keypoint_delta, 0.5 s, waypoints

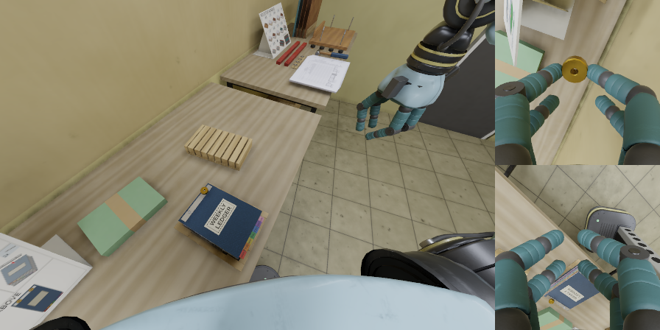R 292 253 287, 1 100 -1, 34 -1 -94, 12, tips 18 -21 131, 19 8 131, -19 8 131, -19 -21 131. L -665 250 134, 1 100 0, -99 1 17, 21, tips 19 16 131, 19 -21 133, -19 -28 131, -19 28 131. Base. Camera 570, 1 81 59, 100 -1 0

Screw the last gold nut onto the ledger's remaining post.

R512502498497500505500500496i500500500m500500500r500500500 L512493498513499498484500503t500493498i500511497m500500500r500500500 B452398437
